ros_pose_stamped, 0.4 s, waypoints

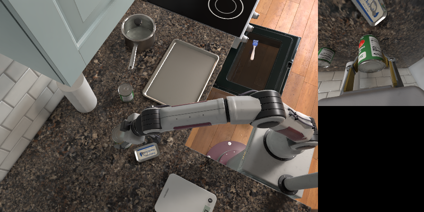R 676 346 127, 47 16 -87, -32 95 0, 74. Camera 419 516 1083, 17 -35 -92, -89 -45 1
pose: {position: {x: 0.6764, y: 0.3455, z: 0.1269}, orientation: {x: -0.157, y: 0.953, z: 0.044, w: 0.255}}
gripper: {position: 0.0736}

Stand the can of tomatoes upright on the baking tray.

pose: {position: {x: 0.6501, y: 0.1853, z: 0.1378}, orientation: {x: -0.088, y: 0.962, z: 0.023, w: 0.257}}
gripper: {position: 0.0611}
